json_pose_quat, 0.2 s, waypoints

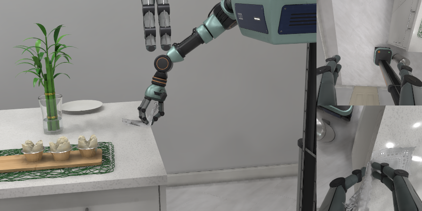R 346 -565 920, 30 11 -95, 89 32 32, 9, tips 0 -12 143, 12 14 145, -12 14 145. L 410 362 1343, 0 0 -100, 0 -100 0, 126, tips 0 75 145, 12 -74 147, -12 -74 147. Camera 485 1097 1415, -10 -96 -25, -99 12 -4
{"right": {"position": [0.346, -0.565, 0.920], "rotation": [0.092, 0.567, 0.807, 0.135], "gripper": 0.009, "thumb": [0.000, -0.012, 0.143], "index": [0.012, 0.014, 0.145], "middle": [-0.012, 0.014, 0.145]}, "left": {"position": [0.410, 0.362, 1.343], "rotation": [0.000, -1.000, 0.000, 0.001], "gripper": 0.126, "thumb": [0.000, 0.075, 0.145], "index": [0.012, -0.074, 0.147], "middle": [-0.012, -0.074, 0.147]}}

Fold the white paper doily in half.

{"right": {"position": [0.356, -0.562, 0.923], "rotation": [0.011, 0.574, 0.819, 0.012], "gripper": 0.008, "thumb": [0.000, -0.013, 0.143], "index": [0.012, 0.011, 0.144], "middle": [-0.012, 0.012, 0.145]}, "left": {"position": [0.412, 0.361, 1.343]}}
